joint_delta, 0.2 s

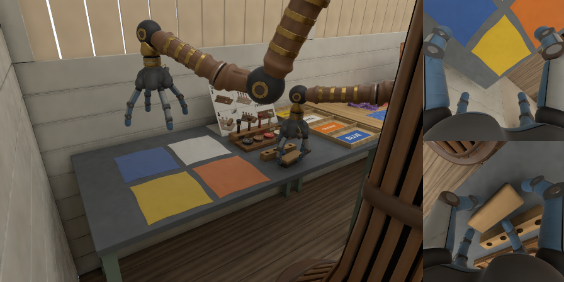R joints -14 -8 -14 90 -2 -82 21, 415 -41 42, 1 0 -100, 99 14 1, 64, tips 0 -42 179, 85 0 179, 0 42 179, -85 0 179. L joints 25 16 7 99 -2 -114 57, 558 526 298, 0 0 -100, 0 -100 0, 195, tips 0 110 179, 110 0 179, 0 -110 179, -110 0 179. Torso joints 693. Base. Camera -364 844 640, 78 -46 -42, -51 -86 -1

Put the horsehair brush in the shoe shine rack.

R500502500492500507501501t500500500i500500500m500500500r501500500 B500500500
